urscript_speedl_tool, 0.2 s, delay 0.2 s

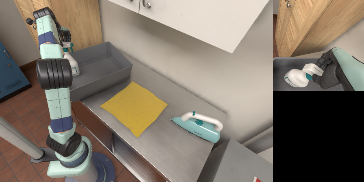R -426 536 825, 0 100 0, -3 0 100, 18, tips 15 31 124, 20 64 125, 4 64 125, -12 63 122, -27 61 110. Camera 807, 6 76 65, 100 -8 0

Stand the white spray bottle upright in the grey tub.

speedl(in_tool([-0.003, -0.001, 0.023, 0.00, 0.00, 0.00]), a=5)
rq_move(247)
set_thumb([0.000, 0.000, 0.000])
set_index([0.000, 0.000, 0.000])
set_middle([0.000, 0.000, 0.000])
set_ring([0.000, 0.000, 0.000])
set_little([0.000, 0.000, 0.000])
